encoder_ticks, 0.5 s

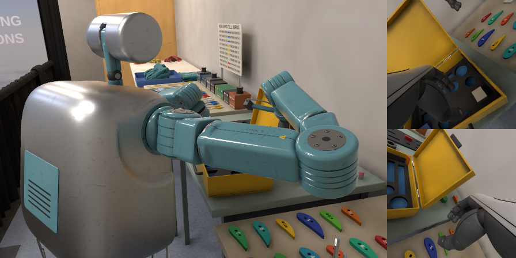R joints 91 89 -62 138 74 -77 51, 429 -333 982, 0 0 -100, 100 0 0, 44, tips 15 17 125, 21 76 126, 4 76 125. L joints 90 8 -79 113 55 -90 65, 410 -80 904, -11 5 -99, -81 58 12, 47, tips 15 -16 124, 21 -78 125, 5 -78 125. Torso joints 213. Base. Camera -363 -716 1347, 69 65 -33, 68 -74 -5
3089,3057,1337,3620,2891,1169,2628,44,15,17,125,21,76,126,4,76,125,3073,2137,1146,3338,2676,1028,2792,47,15,-16,124,21,-78,125,5,-78,125,213,0,0,2048

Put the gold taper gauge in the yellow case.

3088,3056,1337,3620,2890,1169,2629,43,15,18,125,21,76,125,4,76,125,3076,2336,1177,3402,2672,1053,2772,47,15,-16,124,21,-78,125,5,-78,125,213,0,0,2048
